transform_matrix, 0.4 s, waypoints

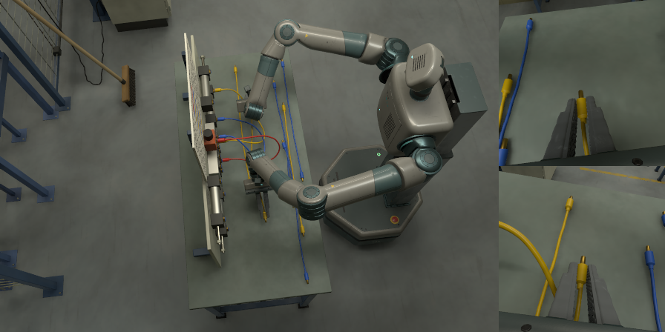R 655 -312 900, 2 -71 -71, -100 -3 0, 14. L 653 265 900, -4 70 -71, 100 7 1, 14. Base. Camera 706 783 2715, -1 -38 -93, -99 11 -4
right matrix: 0.017 -1.000 0.020 0.655 -0.709 -0.026 -0.705 -0.312 0.705 -0.002 -0.709 0.900; gripper: 0.014
left matrix: -0.053 0.998 -0.041 0.653 0.710 0.067 0.701 0.265 0.702 0.008 -0.712 0.900; gripper: 0.014
base: 0.000 0.000 0.000

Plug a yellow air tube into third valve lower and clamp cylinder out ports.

right matrix: 0.231 -0.937 0.260 0.565 -0.677 -0.347 -0.649 -0.280 0.699 -0.026 -0.714 0.991; gripper: 0.000
left matrix: 0.196 0.960 0.198 0.561 0.682 -0.278 0.676 0.243 0.705 0.002 -0.710 0.991; gripper: 0.000
